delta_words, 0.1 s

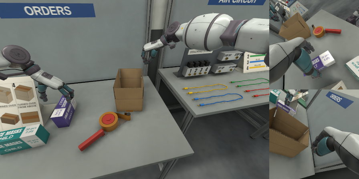R 89 307 720, -13 97 21, -96 -17 22, 0, tips 21 55 152, 30 66 154, 6 61 153. L -434 404 431, -17 98 -3, -97 -17 -17, 98, tips 21 1 153, 30 -117 155, 6 -117 154. Base. Head 0 38. Camera 564, 0 62 79, 100 0 0

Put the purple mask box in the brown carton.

R right 0t504521491i499486494m501496498 L right 2 down 20 away 2 tipaway 0 close 5t500496500i500503500m500502500 B500500500 E501500
